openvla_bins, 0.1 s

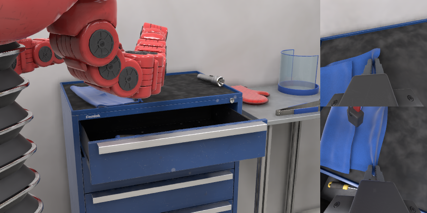R -87 -36 1542, -23 77 59, 81 -19 56, 10. L -214 -98 1748, -13 51 85, 98 -7 20, 10. Camera 1399, -1 -95 -30

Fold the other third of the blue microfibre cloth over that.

128 128 128 129 128 128 28 128 128 128 127 128 128 30
